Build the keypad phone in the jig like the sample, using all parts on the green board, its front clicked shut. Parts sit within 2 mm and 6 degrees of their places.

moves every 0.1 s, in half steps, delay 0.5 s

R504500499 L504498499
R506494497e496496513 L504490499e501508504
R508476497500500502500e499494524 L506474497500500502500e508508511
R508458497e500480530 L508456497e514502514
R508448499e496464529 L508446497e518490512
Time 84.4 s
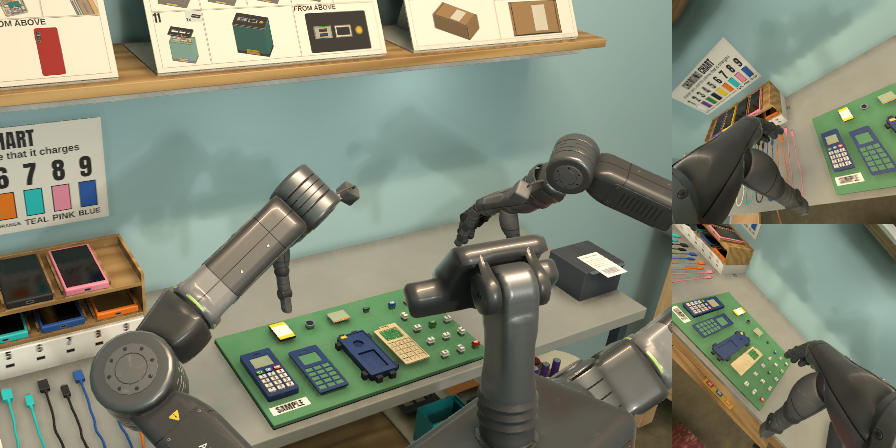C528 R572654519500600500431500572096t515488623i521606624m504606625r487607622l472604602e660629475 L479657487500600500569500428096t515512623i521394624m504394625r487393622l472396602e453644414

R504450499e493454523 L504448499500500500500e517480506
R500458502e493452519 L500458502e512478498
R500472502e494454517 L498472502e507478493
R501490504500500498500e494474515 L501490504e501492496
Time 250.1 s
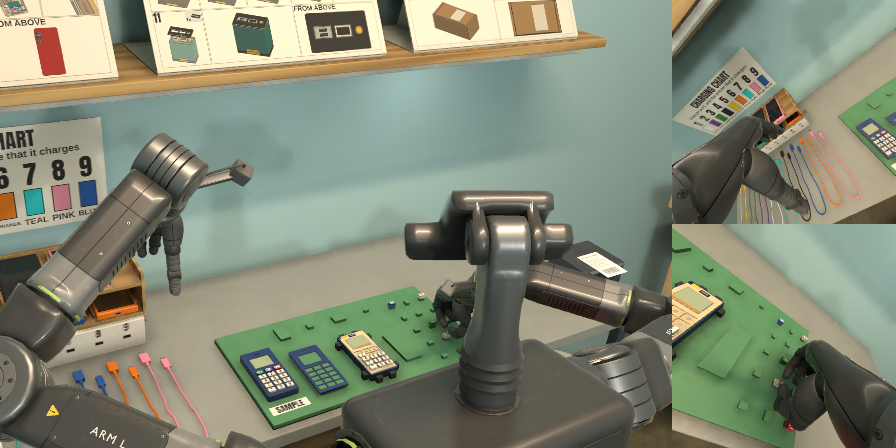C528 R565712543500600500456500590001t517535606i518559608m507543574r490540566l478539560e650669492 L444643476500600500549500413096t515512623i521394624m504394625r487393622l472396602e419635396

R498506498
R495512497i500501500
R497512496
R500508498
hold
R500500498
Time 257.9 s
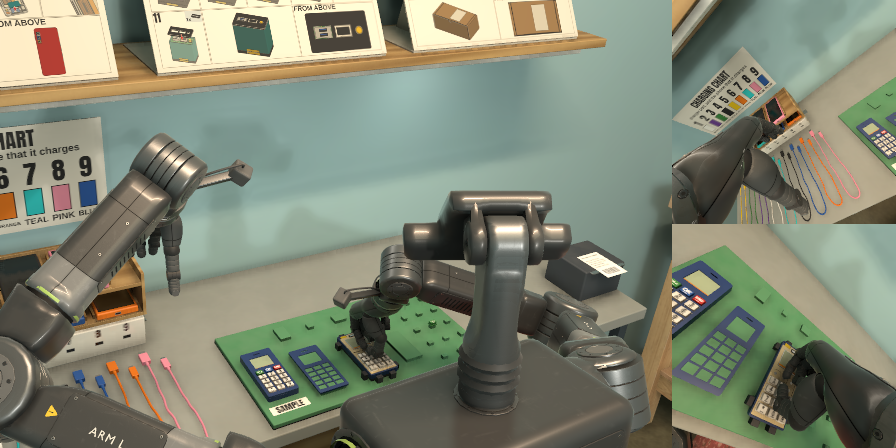C528 R526712522514598486456519588001t518535606i518559608m507543575r490540566l479539560e606682510 L444643476500600500549500413096t515512623i521394624m504394625r487393622l472396602e419635396

R545484572507502507500
R553488585507502507500
R553494587507500507500
R553496589507500507500
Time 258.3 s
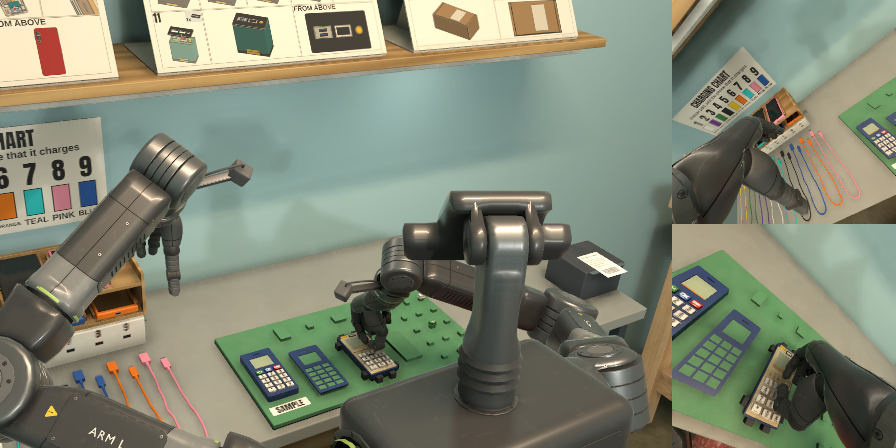C528 R527709524514598486456519588001t518535606i518559608m507543575r490540566l479539560e606681510 L444643475500600500549500413096t515512623i521394624m504394625r487393622l472396602e419635396

R553498587507502507500
R553498587507502507500
R553498587509502507500e531488492
R553502587509500507500
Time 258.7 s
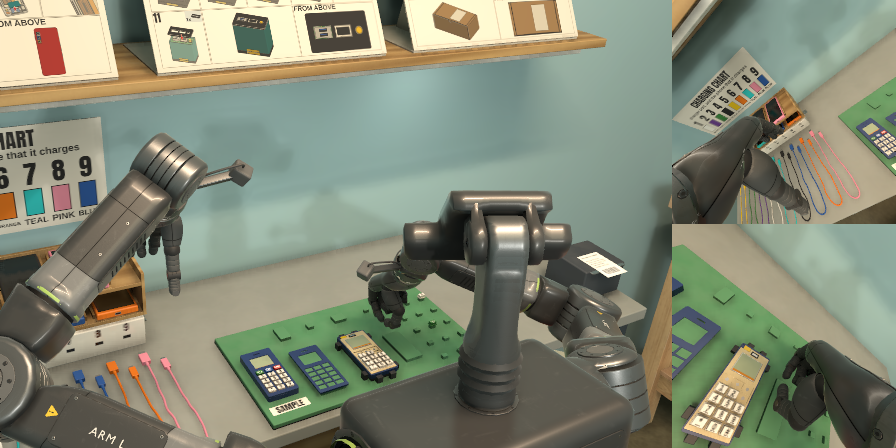C528 R535706539510599490456513589001t518535606i518559608m507543575r490540566l479539560e615678509 L444643476500600500549500413096t515512623i521394624m504394625r487393622l472396602e419635396

R553510585509500507500
R544524570507502505500
R532532552505502505500
R516526528
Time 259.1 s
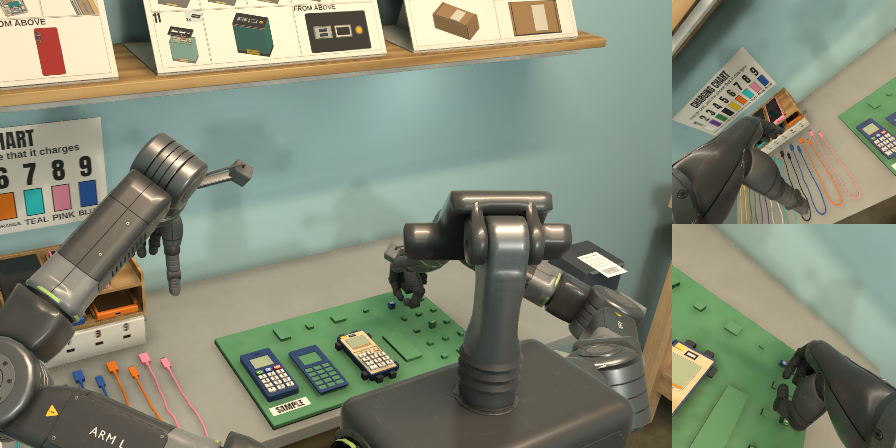C528 R546706558505600494456507589001t518535606i518559608m507543575r490540566l479539560e623677507 L444643476500600500549500413096t515512623i521394624m504394625r487393622l472396602e419635396

R505512509
R500500498502500500500
hold
hold
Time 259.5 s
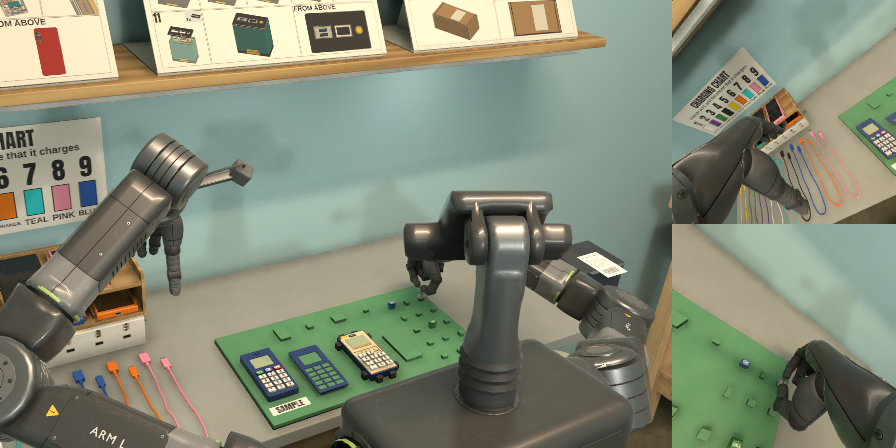C528 R555710574501600499456501590001t518535606i518559608m507543575r490540566l479539560e627676506 L444643476500600500549500413096t515512623i521394624m504394625r487393622l472396602e419635396

hold
hold
hold
R498496498
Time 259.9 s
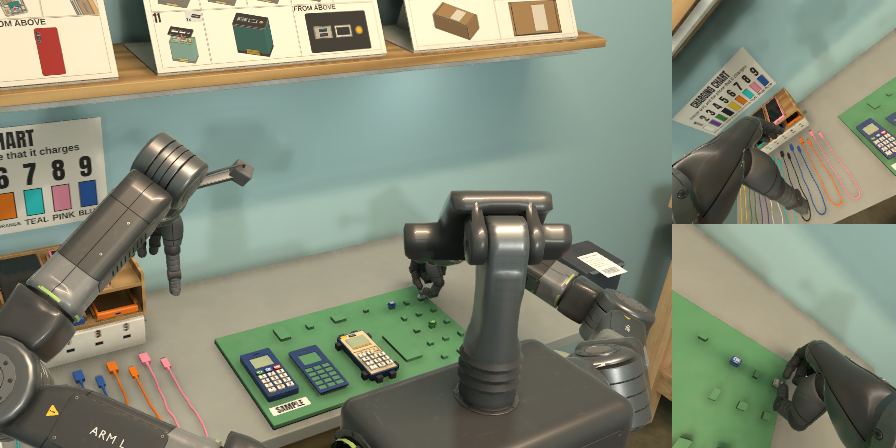C528 R557713577500600500456500590001t518535606i518559608m507543575r490540566l479539560e627677505 L444643476500600500549500413096t515512623i521394624m504394625r487393622l472396602e419635396

R497496496
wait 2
R498504498i500501500
R496510499t500498501i500502500
R496512499
R498508498t500499500
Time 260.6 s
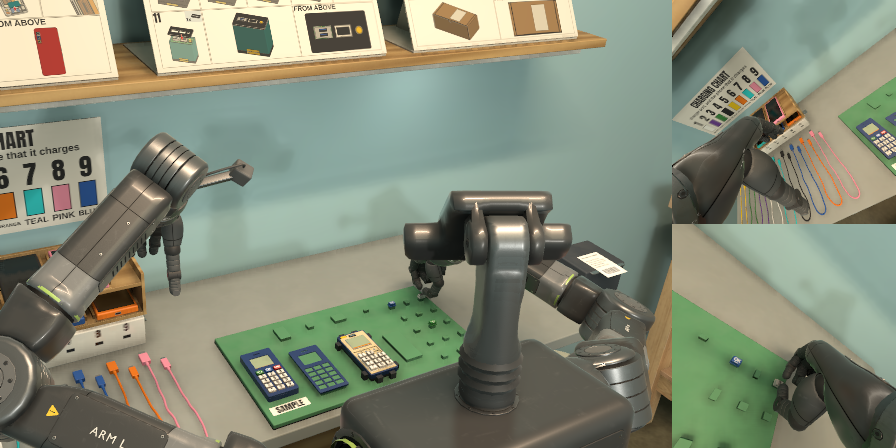C528 R556712577500600500457500590001t518535606i518559608m507543575r490540566l479539560e627677505 L444643476500600500549500413096t515512623i521394624m504394625r487393622l472396602e419635396

R500504498
hold
hold
hold
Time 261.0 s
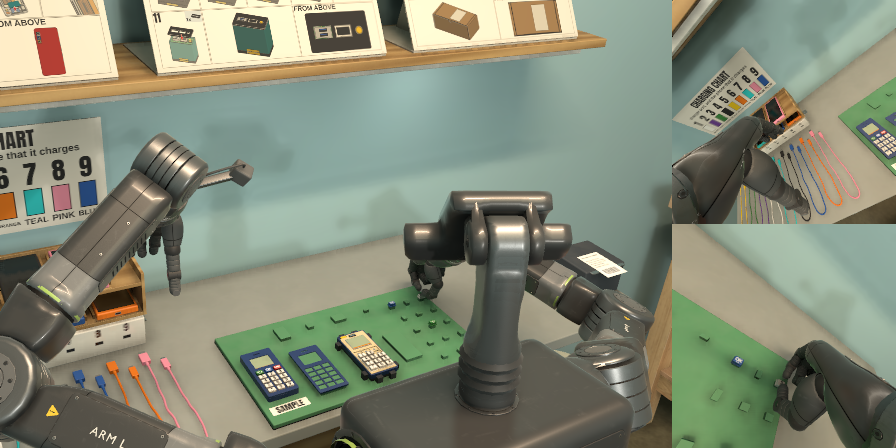C528 R556714577500600500456500590002t518534606i518560608m507543575r490540566l479539560e627678505 L444643476500600500549500413096t515512623i521394624m504394625r487393622l472396602e419635396

Rt500503500i500498500
Rt500503499i500497499m500500498r500500499l500500499
Rt500502500i500498500m500501500r499500500l501500500
Rt500499500
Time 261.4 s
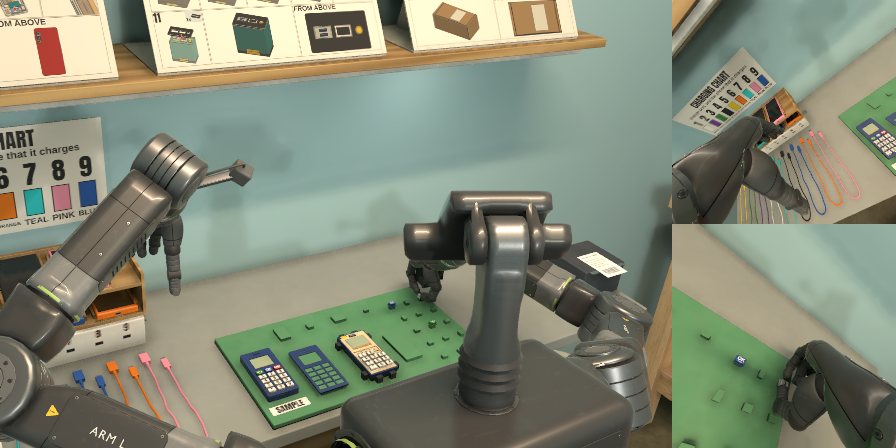C528 R556715577500600500457500590003t518533606i518561608m507543575r490540566l479539560e626679505 L444643476500600500549500413096t515512623i521394624m504394625r487393622l472396602e419635396

Rt500501499i500498499m500500499r500500498l500500499
Rt500502500i500498500m499500500r500500501l500500501
Rt500501500i500497499m500500499r500500499l500500499
Rt500500501i500499501m500500501r500500501l500500501
Ri500499500
Rt500501499i500498499m500500498r500500498l500501498
Rm500500497r500500497
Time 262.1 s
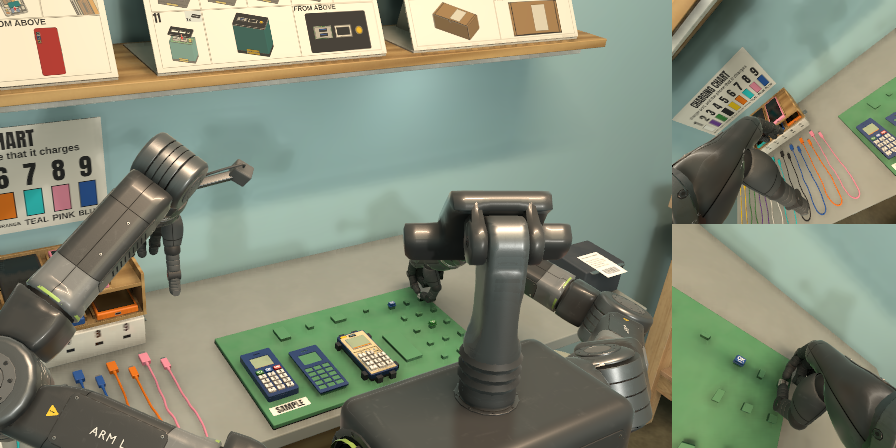C528 R556715577500600500457500590001t518535606i518558608m507544574r490540566l479539559e626678505 L444643476500600500549500413096t515512623i521394624m504394625r487393622l472396602e419635396

Rt500502499i500497499m500500497
Rm500500497r500500497l501500498
Rm500500497l501501498
R500492498t500503499m500500497r500501498l500501498
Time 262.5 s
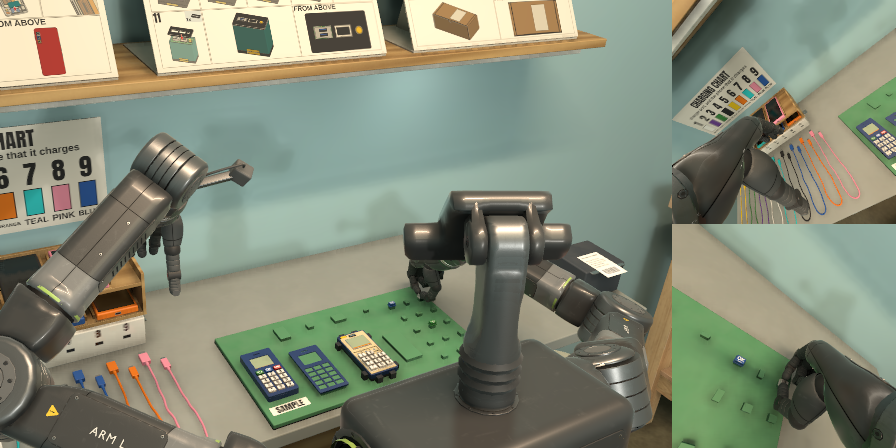C528 R556715577500600500457500590000t518536606i518557608m507543574r490540566l478539560e626678505 L444643476500600500549500413096t515512623i521394624m504394625r487393622l472396602e419635396

R500484498r500501498l500500498
R496472488l500500499
R488462471500500498500
R477460449497500494500
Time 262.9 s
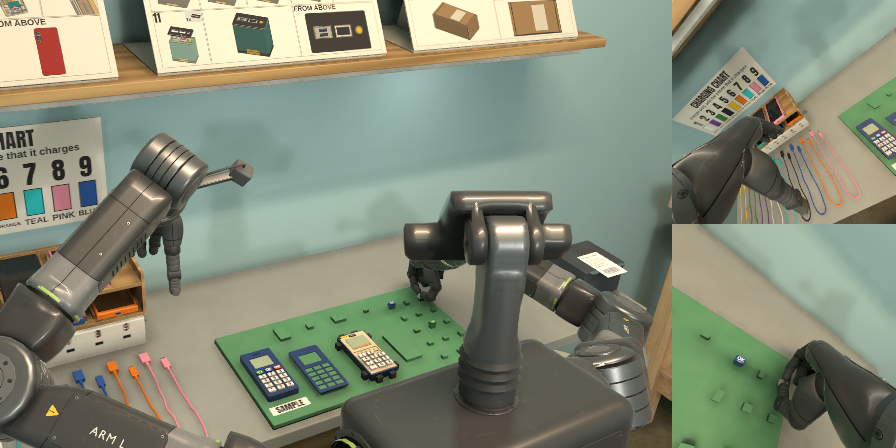C528 R556715577500600500457500590000t518536606i519556608m507544570r490540563l478540557e626678505 L444643476500600500549500413096t515512623i521394624m504394625r487393622l472396602e419635396

R464464428497500492500m500500501r500500501
R458476415495498493500t500502499l501500501
R455488411495498491500i500498499e485496508
R457496411495500491500
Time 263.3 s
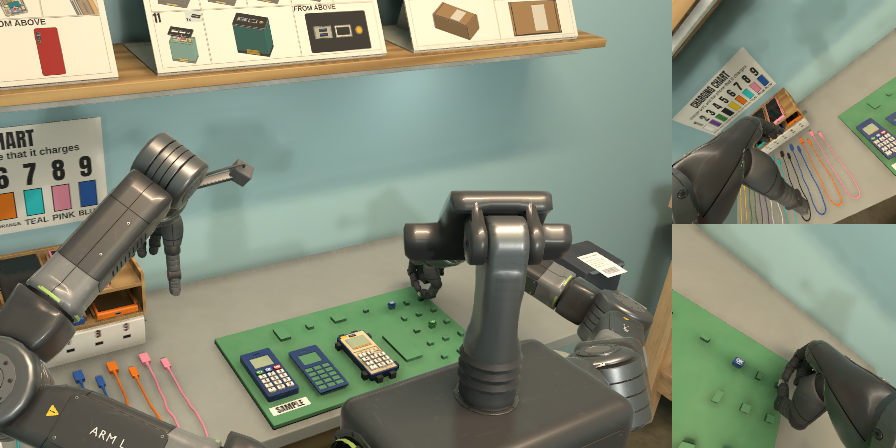C528 R555713576500600500457500590000t517536606i518556608m507544568r490541560l478540554e627678505 L444643476500600500549500413096t515512623i521394624m504394625r487393622l472396602e419635396

R457498411495500491500m500500501r500500501l500499501
R457498411495500491500
R457498411493500491500
R457502411495500491500
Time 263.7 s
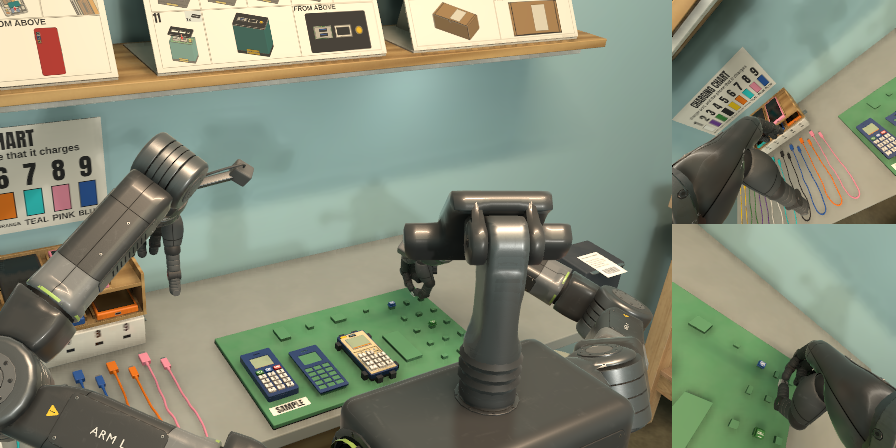C528 R549706563504600498456503590000t517536606i518556608m507543568r490541560l479541555e626676506 L444643476500600500549500413096t515512623i521394624m504394625r487393622l472396602e419635396

R457508411495500491500
R463516422495500493500
R471522441495500495500
R485520464
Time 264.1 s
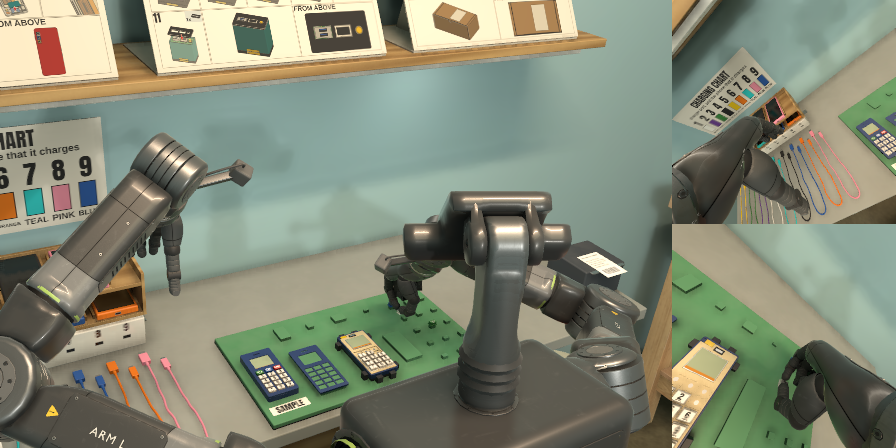C528 R541706546511599495457509590000t517536606i518556608m507543569r490541562l479540556e620677508 L444643476500600500549500413096t515512623i521394624m504394625r487393622l472396602e419635396

R494510485
hold
hold
hold
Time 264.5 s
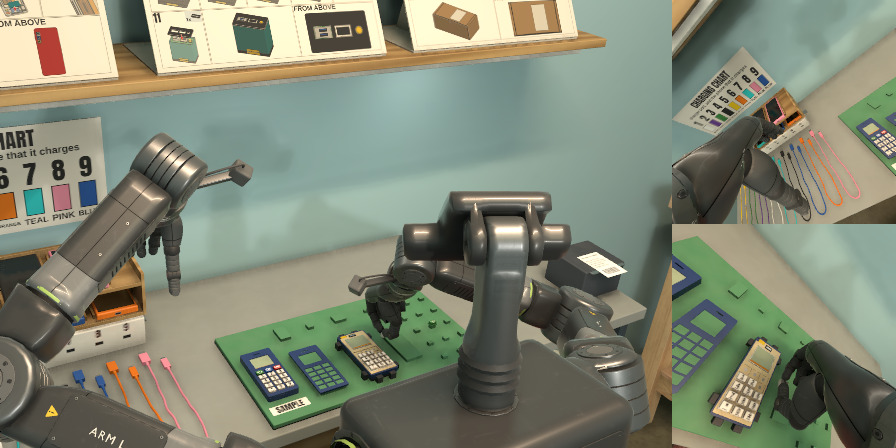C528 R532708528516598491458515589000t517536606i518556608m507543569r490541562l479540556e611680510 L444643475500600500549500413096t515512623i521394624m504394625r487393622l472396602e419635396

hold
hold
hold
R504498499
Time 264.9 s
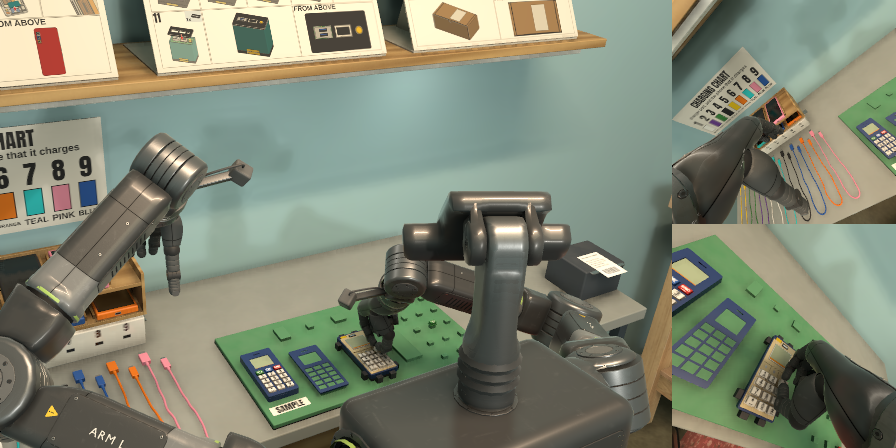C528 R530711524518598490458516589000t517536606i518556608m507543569r490541562l479540556e608682510 L444643476500600500549500413096t515512623i521394624m504394625r487393622l472396602e419635396

hold
hold
R502498500
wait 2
R502502498499504506500
R502506498498506512500
R502506498498506512500
hold
R500500498
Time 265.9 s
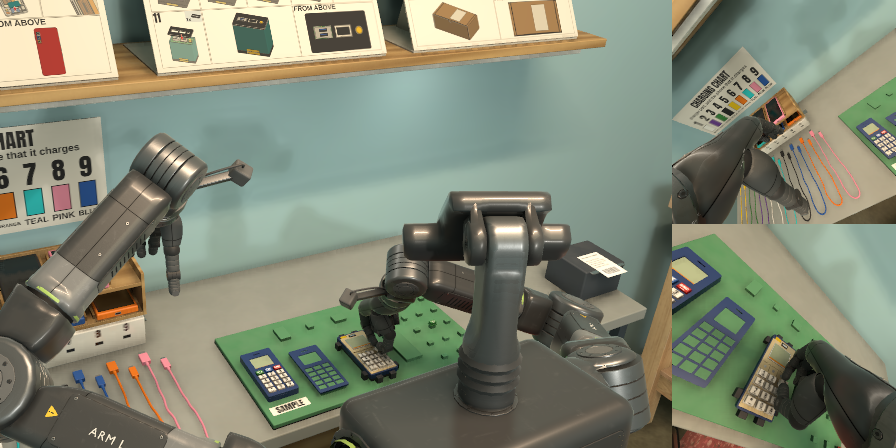C528 R531711524518598490458517589000t517536606i518556608m507543569r490541562l479540556e608682510 L444643475500600500549500413096t515512623i521394624m504394625r487393622l472396602e419635396

R498500498
R498500498498500502500
hold
R502498500498500502500i500499499m499500501
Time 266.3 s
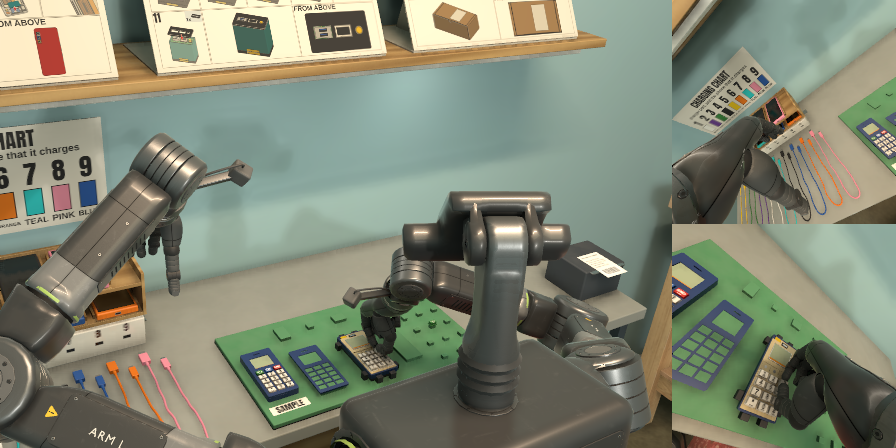C528 R530712524512599489460515590000t517536606i518556608m507543569r490541562l479540556e611683509 L444643475500600500549500413096t515512623i521394624m504394625r487393622l472396602e419635396

hold
Rr500500501l500500501
Rt500500501i500502501m500500505r500499504l501500504
hold
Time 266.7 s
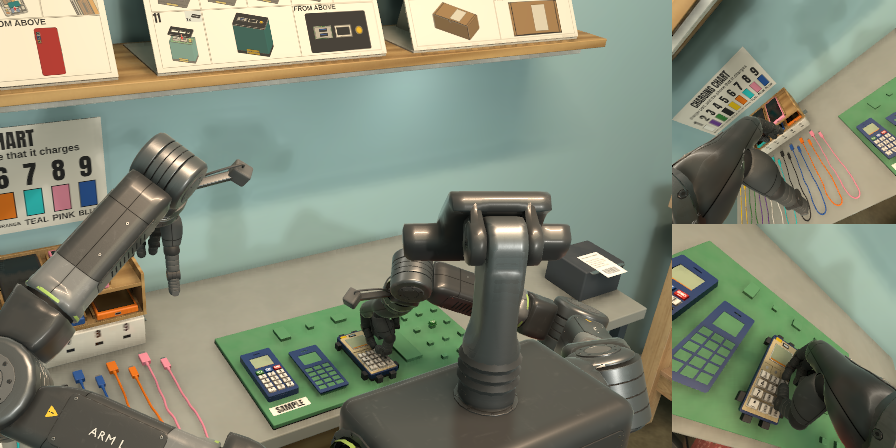C528 R530712524510599488460515590000t517537606i519556608m507543569r490541562l478539556e611684508 L444643476500600500549500413096t515512623i521394624m504394625r487393622l472396602e419635396

Rm500500502r500500502l500500502
Rm500501501r500500501
hold
hold
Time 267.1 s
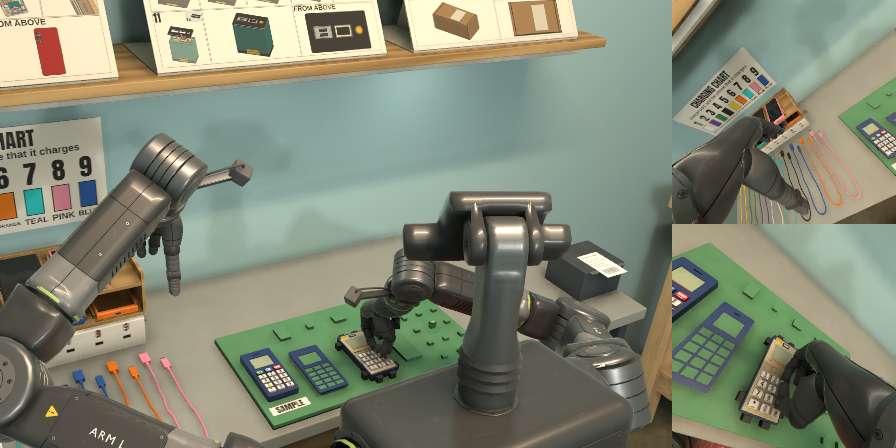C528 R530712524509599487460516590000t517538605i519555607m506543570r490541562l478539556e611684508 L444643476500600500549500413096t515512623i521394624m504394625r487393622l472396602e419635396

hold
hold
hold
hold
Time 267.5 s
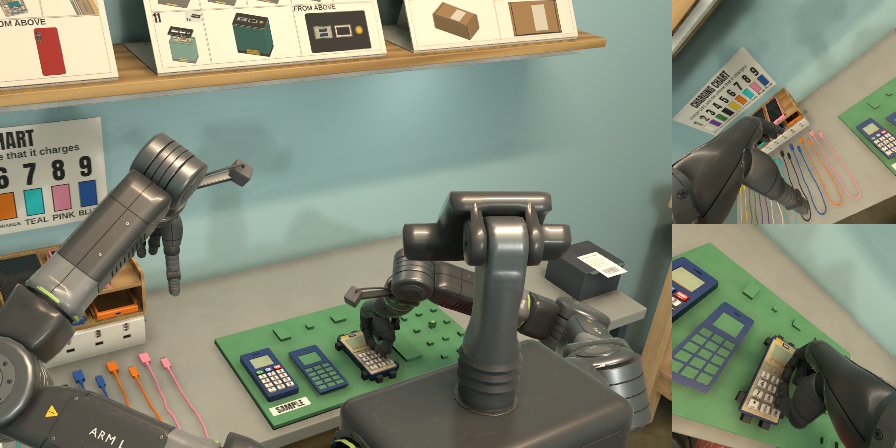C528 R530712524509599487460516590000t517538606i519557608m506543573r490540565l478539560e611684508 L444643475500600500549500413096t515512623i521394624m504394625r487393622l472396602e419635396

hold
Rt500499500i499501499
Rt500497500i499502499
hold
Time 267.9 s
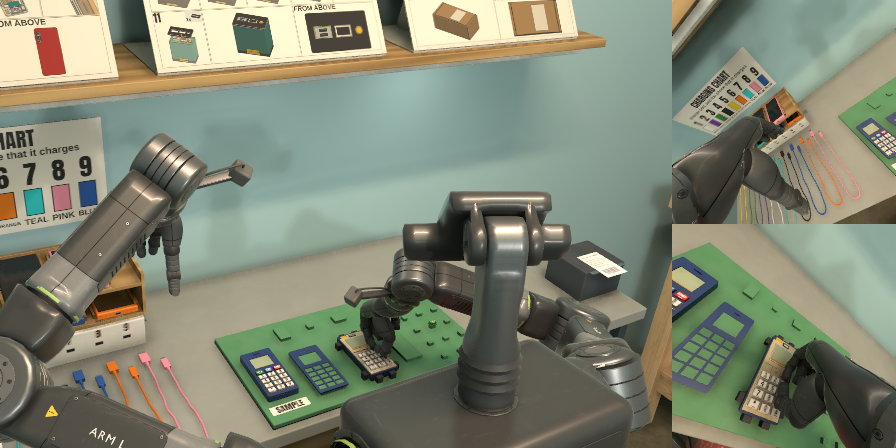C528 R530712524509599487460516590000t517538606i519557608m506544574r491540566l478539559e611684508 L444643476500600500549500413096t515512623i521394624m504394625r487393622l472396602e419635396

hold
hold
R500496500
R498496502
R498496502
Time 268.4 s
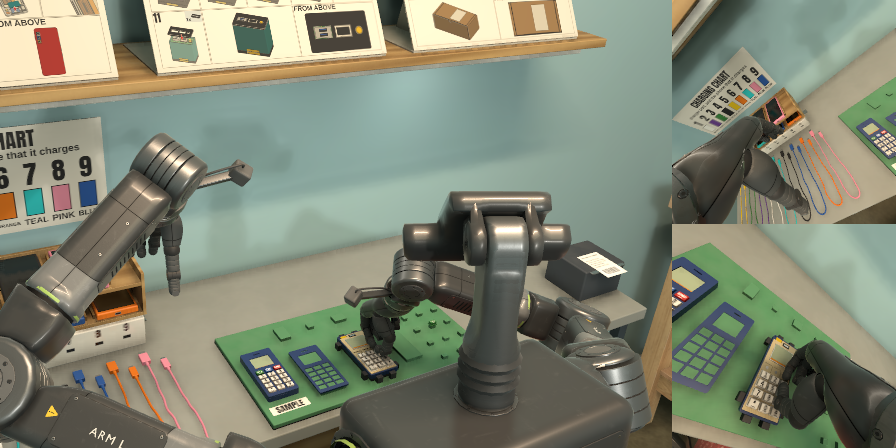C528 R530712524509599487460516590000t517536606i518558608m506544574r491540566l478539559e611684508 L444643476500600500549500413096t515512623i521394624m504394625r487393622l472396602e419635396

hold
R500490500
R502480500
R511472508502500502500
R527472522
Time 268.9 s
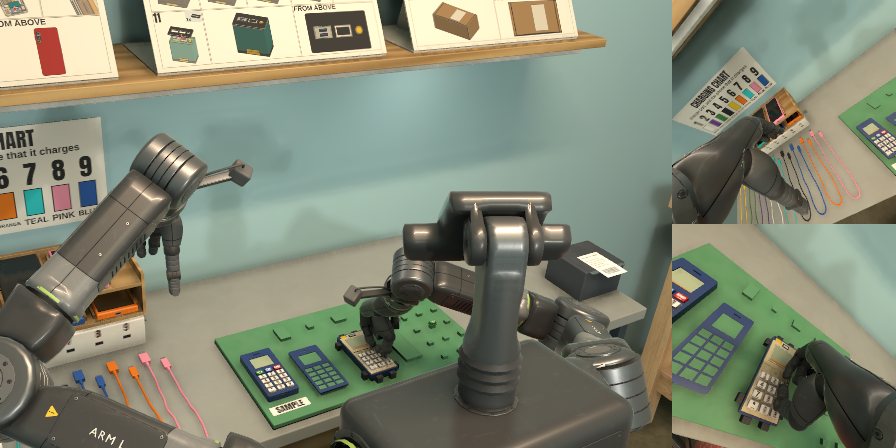C528 R530712524510599487460516590001t517535606i518559608m506544574r491540566l478539559e611684508 L444643475500600500549500413096t515512623i521394624m504394625r487393622l472396602e419635396

R548478542505498503500
R567486557507498507500
R576494564509498507500
R580496567509498507500
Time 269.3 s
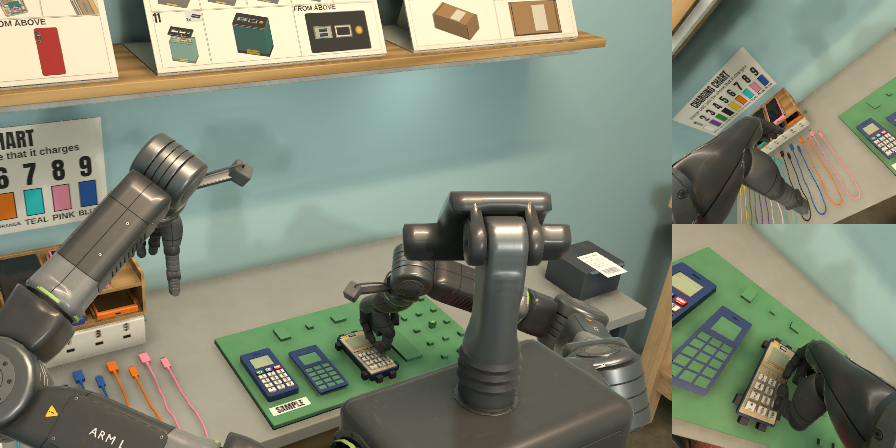C528 R529710525509599487460515590001t517535606i518559608m506544574r491540566l478539559e611683509 L444643476500600500549500413096t515512623i521394624m504394625r487393622l472396602e419635396

R576500566509498507500
R576502568509498509500
R564518555509498507500
R548536540507500505500e543490474
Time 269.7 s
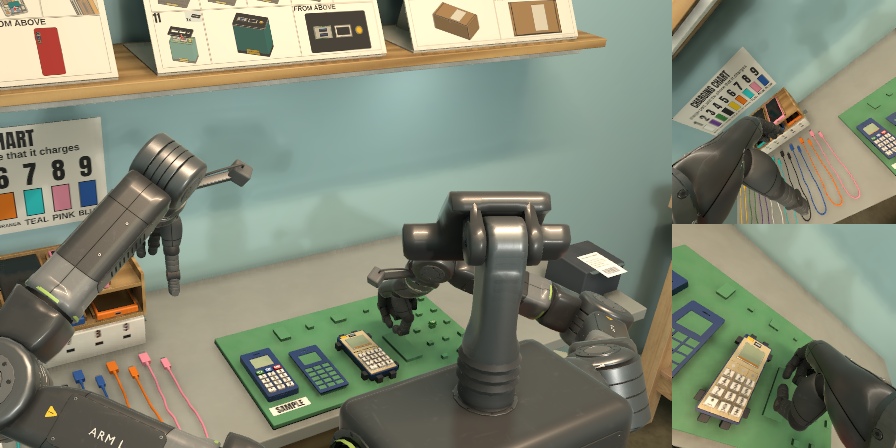C528 R540706534506599491458511590001t517535606i518559608m506544574r491540566l478539559e620680507 L444643476500600500549500413096t515512623i521394624m504394625r487393622l472396602e419635396

R525534521504500501500
R511516508
hold
hold
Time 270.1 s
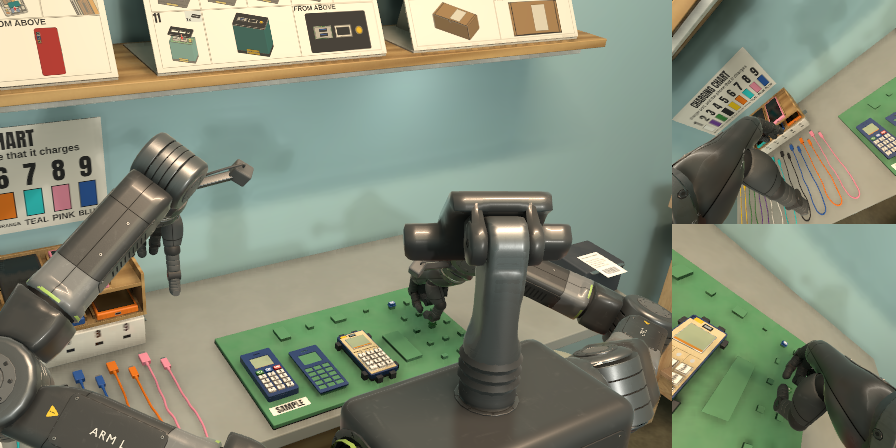C528 R555707548501600497457503590001t517535606i518559608m506544574r491540566l478539559e635677501 L444643476500600500549500413096t515512623i521394624m504394625r487393622l472396602e419635396

hold
hold
hold
hold
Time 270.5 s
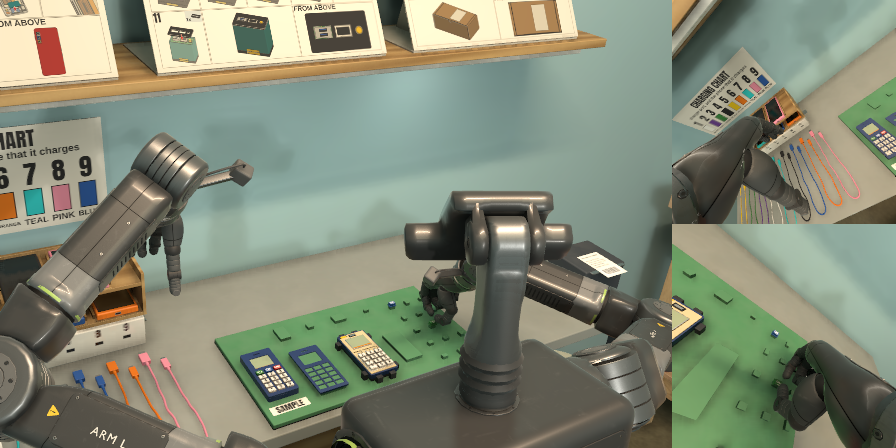C528 R560713553500600500456500590001t517535606i518559608m506544574r491540566l478539559e641676497 L444643476500600500549500413096t515512623i521394624m504394625r487393622l472396602e419635396

R497498496
hold
R497496496
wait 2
R498504498
R495512497500502500500
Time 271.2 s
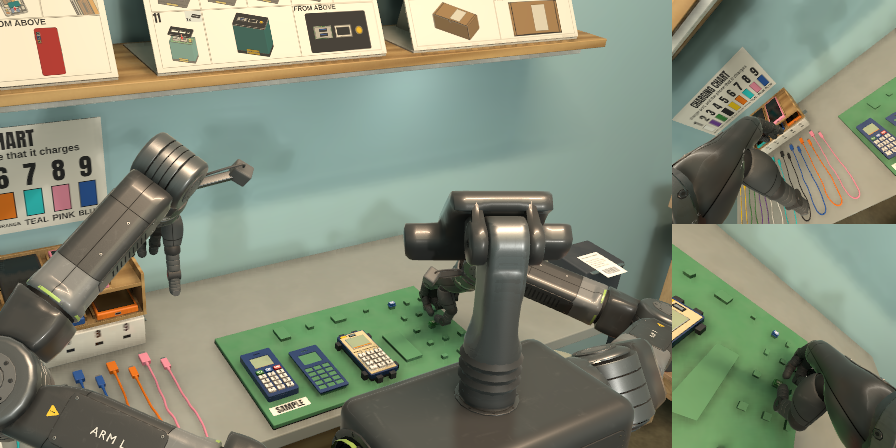C528 R560713553500600500456500590001t517535606i518559608m506544574r491540566l478539559e641676497 L444643476500600500549500413096t515512623i521394624m504394625r487393622l472396602e419635396

R495514497
R500510498
hold
R502500498
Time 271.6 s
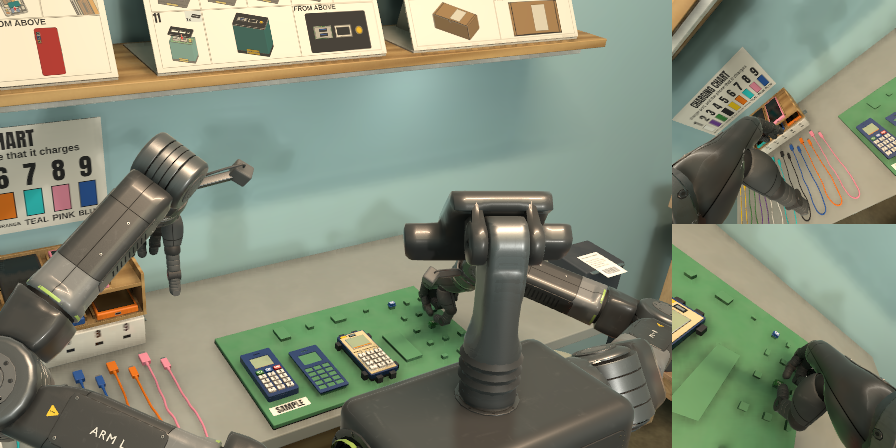C528 R559712552500600500456500590001t517535606i518559608m506544574r491540566l478539559e641676497 L444643476500600500549500413096t515512623i521394624m504394625r487393622l472396602e419635396

hold
hold
Rt500502500
Rt500504499i500498499m500500498r500501498l501500499
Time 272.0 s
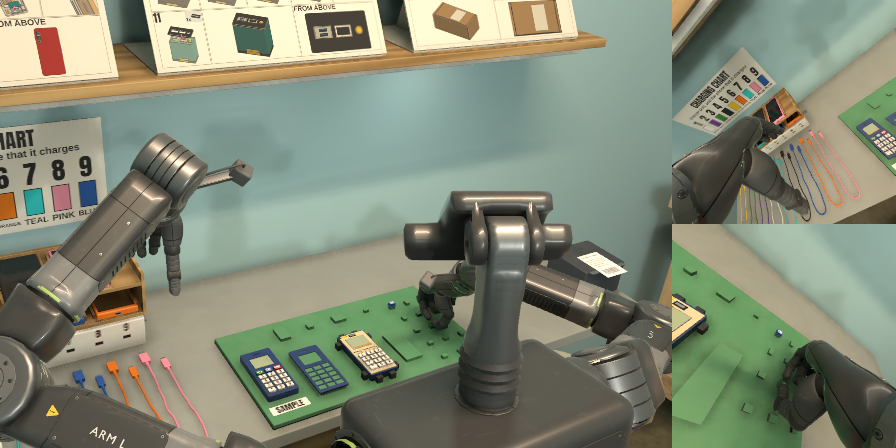C528 R559715552500600500457500590001t517535606i518559608m506544574r491540566l478539559e641677497 L444643476500600500549500413096t515512623i521394624m504394625r487393622l472396602e419635396

Rt500501500i500499500m500499500r499500500l501500500
Rt500502499i500498499m500500498r500500499l500500499
Rm500500497r500500497l500500498
Rm500500497
Rm500500497r500500497l501500497
Rm500500497r500501498
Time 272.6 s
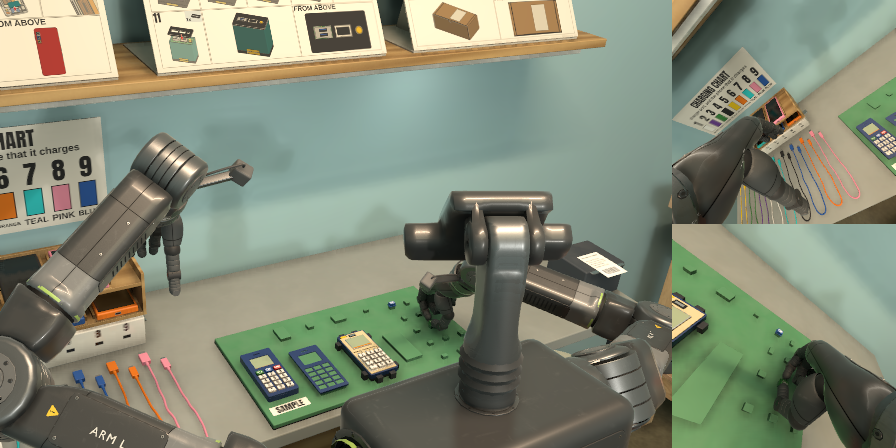C528 R559715552500600500457500590000t517536606i518558607m506544574r490540566l479539559e641677497 L444643476500600500549500413096t515512623i521394624m504394625r487393622l472396602e419635396

R500492498r500501498l500501498
R500484498m500500498
R493472491
R477458481500500498500r499501499
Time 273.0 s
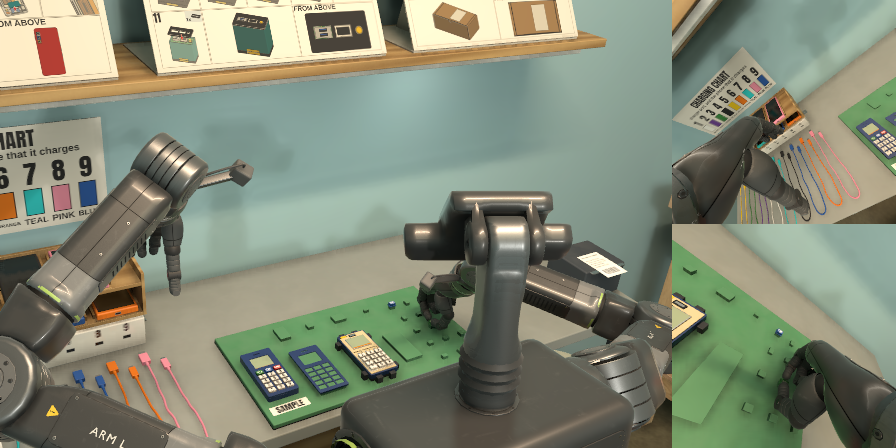C528 R559715552500600500457500590000t517537606i518557607m506544571r490540563l479539557e641677497 L444643476500600500549500413096t515512623i521394624m504394625r487393622l472396602e419635396

R457456466497500494500
R439466452495500491500
R427482442494498489500i500498500
R425492438495498491500
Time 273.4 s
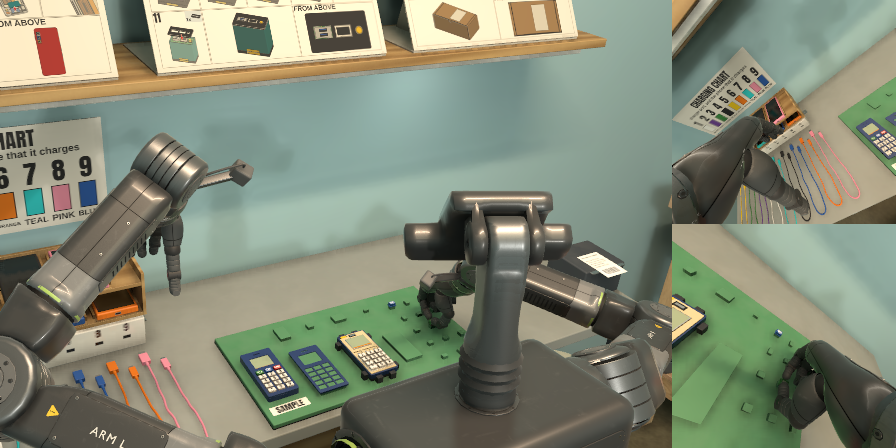C528 R559714552500600500457500590000t517537606i518557607m507544568r490541561l479540555e641677497 L444643476500600500549500413096t515512623i521394624m504394625r487393622l472396602e419635396

R425496438495498491500
R427498438494500489500t500502499e413506529
R425500438492500489500
R425504440494500489500
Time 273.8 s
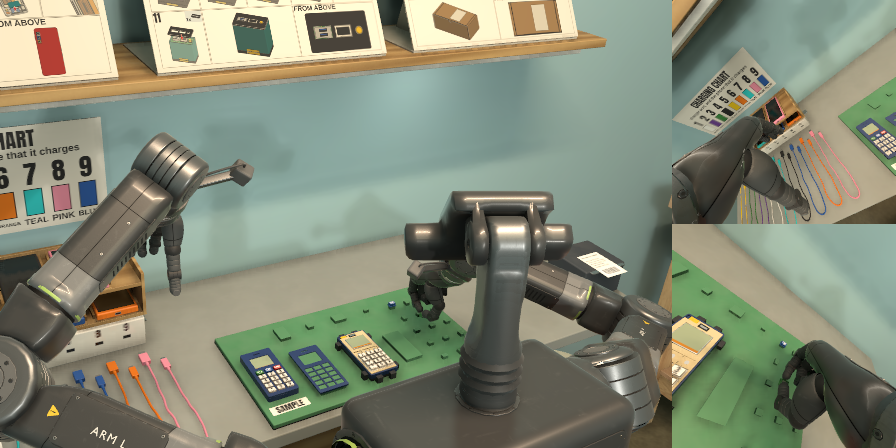C528 R551707546503600498457503590000t517537606i519557607m507544567r490542560l478540555e633677502 L444643476500600500549500413096t515512623i521394624m504394625r487393622l472396602e419635396

R434512447495498491500
R450524459
R472522476497500496500
R490512489
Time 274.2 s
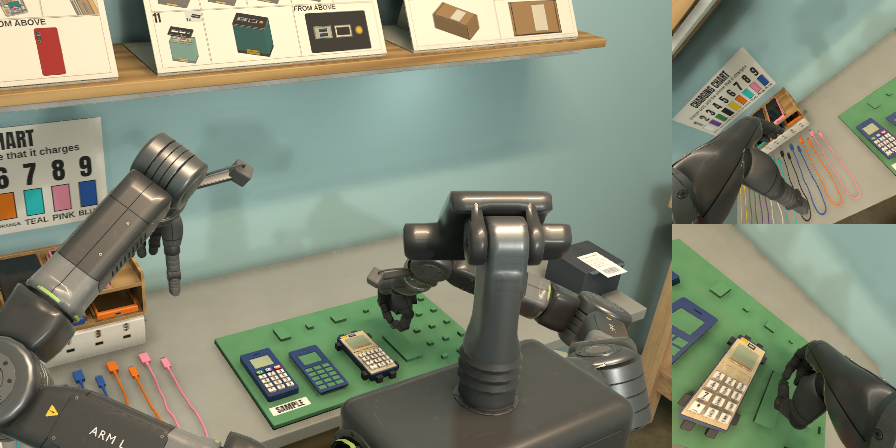C528 R536706534511599494457510590000t517537606i518557608m507544567r490542560l478540555e617680508 L444643476500600500549500413096t515512623i521394624m504394625r487393622l472396602e419635396

hold
hold
hold
hold
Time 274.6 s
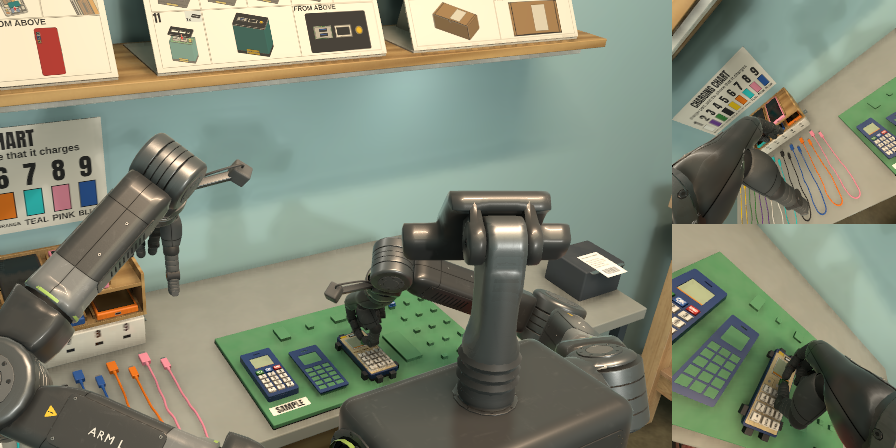C528 R523709524517598491457516589000t517537606i518557608m507544567r490542560l478540555e601682510 L444644475500600500549500413096t515512623i521394624m504394625r487393622l472396602e419635396

hold
hold
R502500500
hold
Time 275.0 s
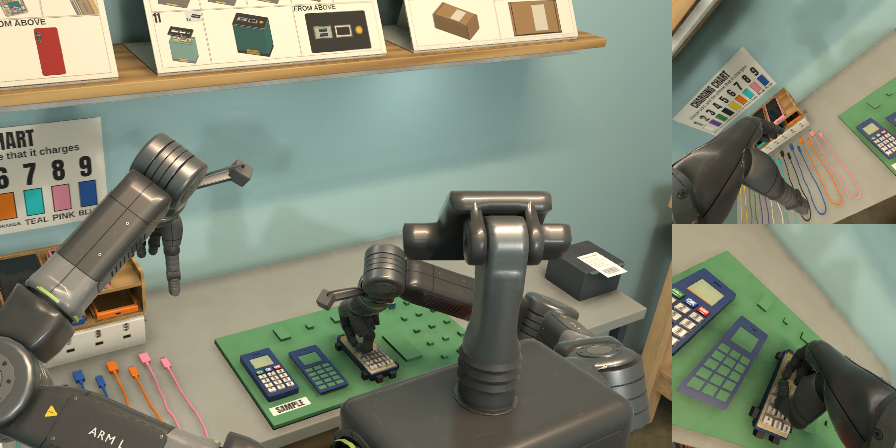C528 R521711522518598490458517589000t517537606i518557608m507544567r490542560l478540555e599683510 L444643475500600500549500413096t515512623i521394624m504394625r487393622l472396602e419635396

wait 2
R501500496505498503500
R501504496509498505500
R501504496508498503500
R502504498
hold
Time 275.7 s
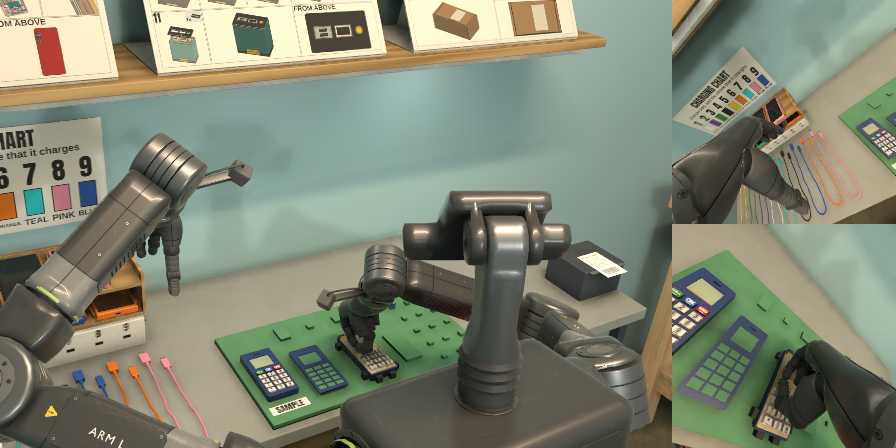C528 R521711522518598490458517589000t517537606i518557608m507544567r490542560l478540555e599683510 L444643475500600500549500413096t515512623i521394624m504394625r487393622l472396602e419635396

R500500498t501502499i501497498
R500498498498500502500
R500498498499500504500
Ri500499499
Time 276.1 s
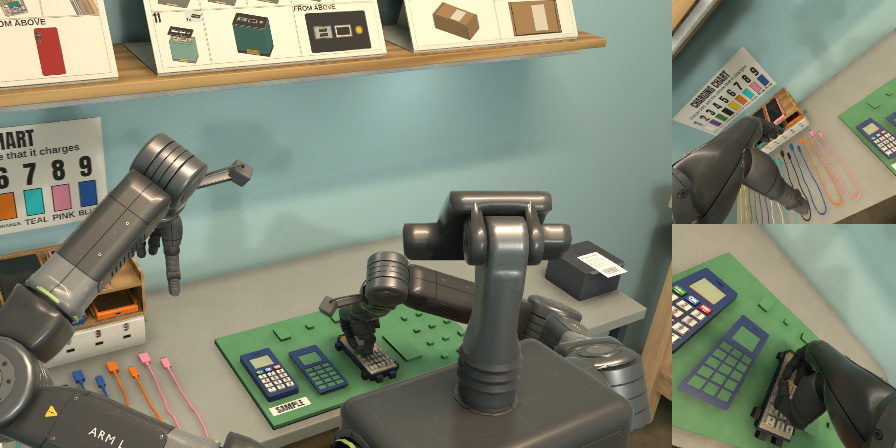C528 R521712522516599495456512589000t517537606i518557608m507544567r490542560l478540555e600684510 L444643475500600500549500413096t515512623i521394624m504394625r487393622l472396602e419635396

Rt500502499i500499500
hold
Rt499499501i499501501m500500506r500499505l501499504
Ri499501501
